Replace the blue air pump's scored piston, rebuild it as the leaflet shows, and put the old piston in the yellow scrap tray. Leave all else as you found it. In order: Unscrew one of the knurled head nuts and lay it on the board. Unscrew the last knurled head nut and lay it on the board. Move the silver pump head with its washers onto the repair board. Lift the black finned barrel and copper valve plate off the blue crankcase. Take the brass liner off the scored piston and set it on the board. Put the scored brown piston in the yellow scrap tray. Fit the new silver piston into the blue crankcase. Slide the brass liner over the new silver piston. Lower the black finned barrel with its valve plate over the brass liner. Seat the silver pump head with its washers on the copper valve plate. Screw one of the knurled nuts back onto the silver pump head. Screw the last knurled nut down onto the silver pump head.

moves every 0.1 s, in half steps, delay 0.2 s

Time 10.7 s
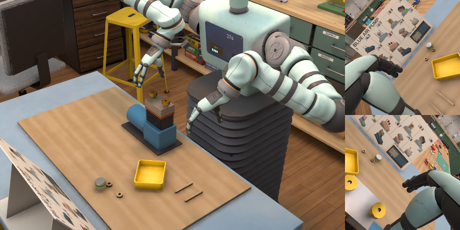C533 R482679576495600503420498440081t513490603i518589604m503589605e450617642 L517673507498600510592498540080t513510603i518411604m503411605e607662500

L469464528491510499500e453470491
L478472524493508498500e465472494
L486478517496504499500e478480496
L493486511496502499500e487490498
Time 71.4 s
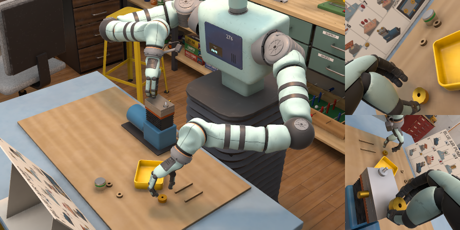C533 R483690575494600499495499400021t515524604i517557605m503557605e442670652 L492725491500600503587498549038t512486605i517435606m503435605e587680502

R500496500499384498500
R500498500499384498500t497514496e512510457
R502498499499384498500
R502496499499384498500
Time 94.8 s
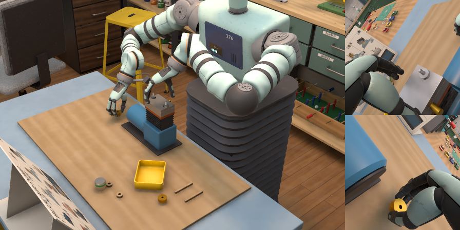C533 R449731606495600502431497428020t512524604i518556605m503558604e458694696 L489691564500600502592499538076t512505605i518416606m503416605e547659509

Rt502519494 L503512501t500490499i500509499m500512500
Lt500490499i500509499m500511500
Rt502518494i500490497 L503498501500498500500t500501500i500496500m500505500
L503496503500494500500t501485500i500509501
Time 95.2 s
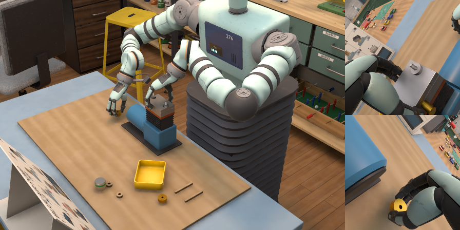C533 R449731606495600502431498428020t512524604i518555605m504558604e458694696 L489696564501600502592499538057t512497604i517424605m503428605e547661509

L503496501500492500500t502470496i500518499m501507498
Rt502517495i499491497 L503498501500494500500t503459491i500527497m501512498
R502504499 Lm501512497
R502512499m500493498 L502496499t503461490i499525496m500514497
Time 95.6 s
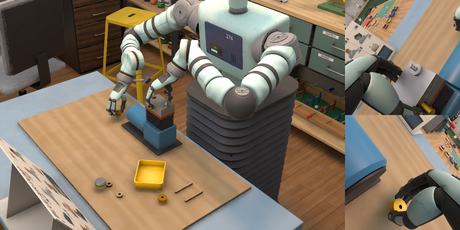C533 R449731606495600502431497428020t512524604i518555605m504558604e458694696 L489696565501600502591498542054t512494604i518426606m503429605e546660510

R502514499t502516495 L502494499
R502510499t502512497i499494499m500495499 L502490499
R503504501t500504499i500498499m500498499 L504480501
Rt500499500i500501500m500501500 L504470501
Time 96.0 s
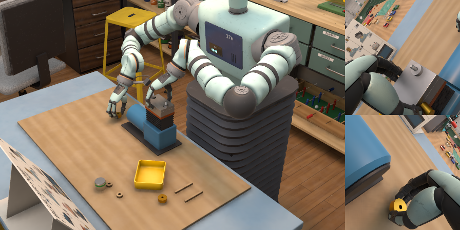C533 R449734606494600502431497428020t512524604i518555605m504558605e460696696 L489695564501600502590498543053t512494605i517426605m503429605e546659510

Rt500499500i500501500 L503458501
R502496499t500498500i500502500m500502500 L503446501
R502482499t500498500i500502500m500502500 L504442499e500464500
R504464501t500493500i500506500m500506500 L505444494
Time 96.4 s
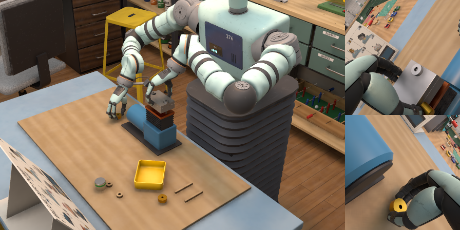C533 R449734606494600502431497428024t513522604i518557605m504559605e460696696 L489689564501600502590498543053t512493605i517426605m503429605e545652510

R507444496t500493500 L508454485
R513426488500502500500t500497500i500502500m500502500 L513464473
R524414478500504500500t500494500i500506500m500505500 L519478459
R535408470500506500500t500490500i500511500m500510500 L523490447
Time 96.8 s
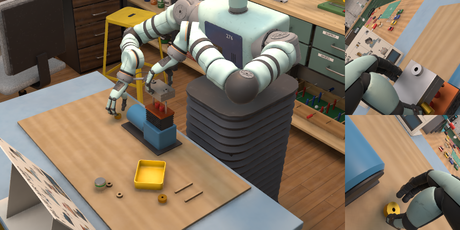C533 R450723604495600501431497428036t512516604i518563605m504565605e456691693 L490678561501600502591498542053t512493605i517426605m503429605e549646508

R541406464502506499500t500484500i500516500m500515500 L524496442e554526473
R544408461502506499500t500485500i500514500m500513500 L524496442
R549414455500508500500 L524496442
R554424450500508500500 L523494445
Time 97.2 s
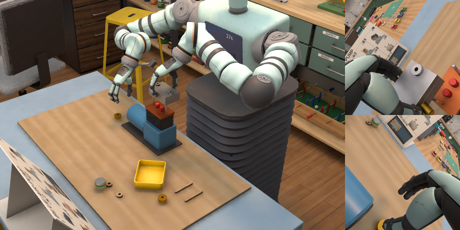C533 R457706598495600502428497431058t512505605i518575605m504575605e446682677 L494677550501600503591498542053t512493605i517426605m503429605e561650502

R562436443500506500500 L523494445
R569446439500506500500 L523496445
R572454436500508500500e505422383 L524496442e553522490
R572460436499508498500 L524494442
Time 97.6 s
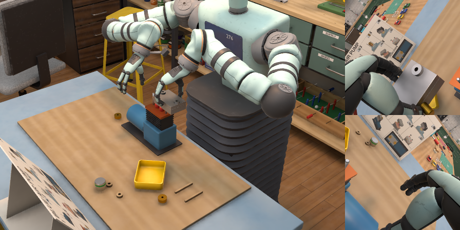C533 R470691586494600502424497435071t512497605i518581605m503581605e441664653 L498677538501600503591498542053t512493605i517426605m503429605e574652498

R570466441499506498500e527424406 L523496445
R560474450500504500500e533434423 L521496447
R543496464 L522496449
R529522478497502499500 L524498449
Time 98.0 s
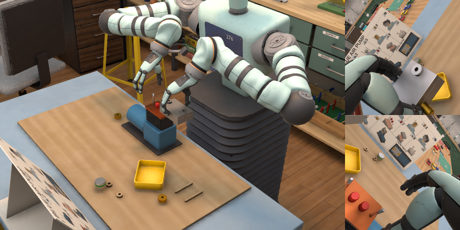C533 R485684572494600503421497439071t512497605i518581605m503581605e446646631 L503677524501600503591498542053t512493605i517426605m503429605e586656497

R513540494 L524506451
R503550501 L527514454
R501554504e501562502 L530524463
R501552504e501562504 L534534475
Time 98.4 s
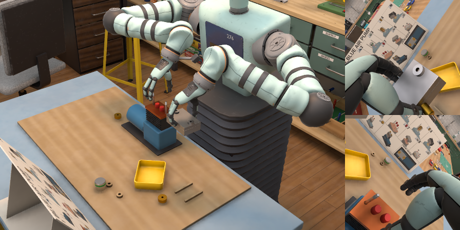C533 R490692567495600503420497440071t512497605i518581605m503581605e449651626 L510680511501600503591498542052t512493605i517427605m503429605e598657498

R501542504e502548506 L533540485
R501526504e502534506 L532542494
R502512506 L532546503
L532548509
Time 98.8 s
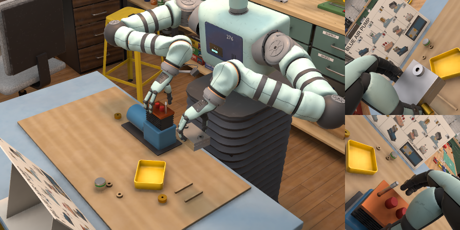C533 R490701567495600503420497440071t512497605i518581605m503581605e449661627 L517689506500600503591499543052t512493605i517427605m503429605e609661500

L529546512e531526513
L528548510
L530550509
L531548511
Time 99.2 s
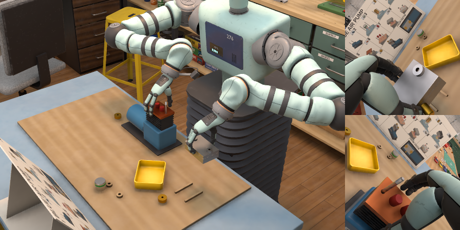C533 R490702567495600503420497440071t512497605i518581605m503581605e449662627 L523701508500600503590499543052t512493605i517427605m503429605e617665503

L531548511
L531548511
L529548512
L526548509
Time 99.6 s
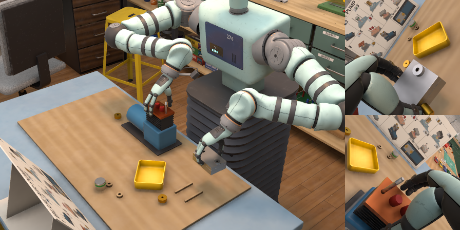C533 R490702567495600503420497440071t512497605i518581605m503581605e449662627 L529712509500600502590499543052t512493605i517427605m503429605e625669508

L519548507
L513542507
L506530505
L503518503
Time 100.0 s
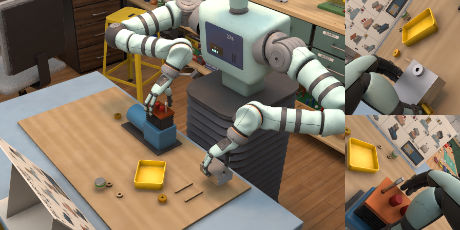C533 R490702567495600503420497440071t512497605i518581605m503581605e449662627 L534724510500600503590498543052t512493605i517427605m503429605e629675512

L501506504
hold
L501494502
hold
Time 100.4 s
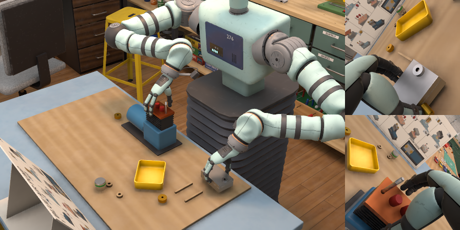C533 R490702567495600503420497440071t512497605i518581605m503581605e449662627 L535728510501600503590498543052t512493605i517427605m503429605e629677513

hold
hold
R499498504 L499494504
R497498505 L497494505
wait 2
R501496504
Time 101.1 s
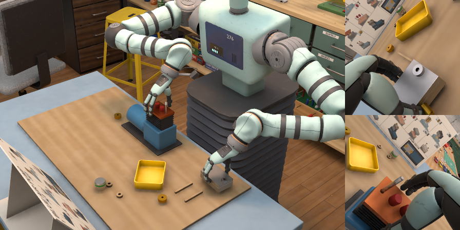C533 R490702567495600503420497440071t512497605i518581605m503581605e449662628 L534728511501600503590498543052t512493605i517427605m503429605e629678512

hold
R501504504
R501518504
R501526504t500505500i500494500m500494500
R501526504t500511500i500488500m500488500
R501518504t500512500i500487500m500487500
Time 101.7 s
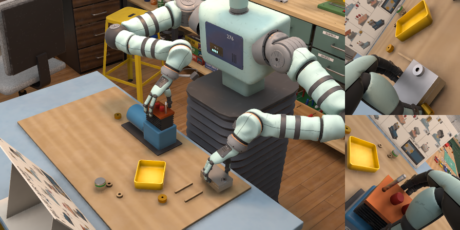C533 R490705567495600503420497440071t512497605i518580605m503581605e449665628 L534728511501600503590498543052t512493605i517427605m503429605e629678512

Rt500511500i500490500m500489500
Rt500504500i500496500m500499500
Rt501519498i499488499m500495499
Rt502533494i499479497m500490498
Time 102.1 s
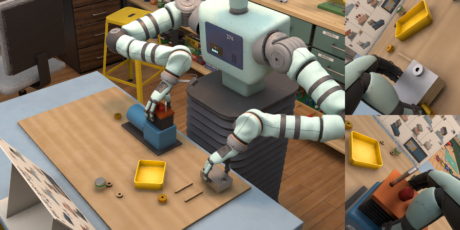C533 R490709568495600503420497440052t512507604i518571605m503572605e449667629 L534728511501600503590498543052t512493605i517427605m503429605e629678512

Rt503537492i499476496m500488498
Rt503537491i499473495m500485497
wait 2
R501494504
R501486504 L501498504
R501476504 L501506502
R503462503 L501510502
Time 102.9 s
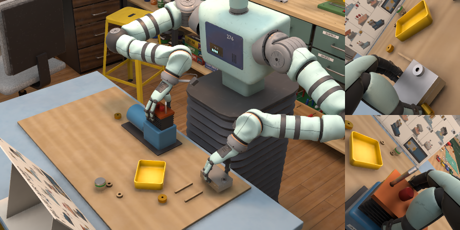C533 R490708568495600503420497440052t512507605i517571605m503572605e449667628 L534729511501600503590498543052t512493605i517427605m503429605e629678513

R503450503e498466494 L501508504
R501440504e496462495 L503506503t501480498i501512500m500507499
R501436504 Lt500499500i500500501m500500501
R501438504 Lt500501500i500499500m500499500
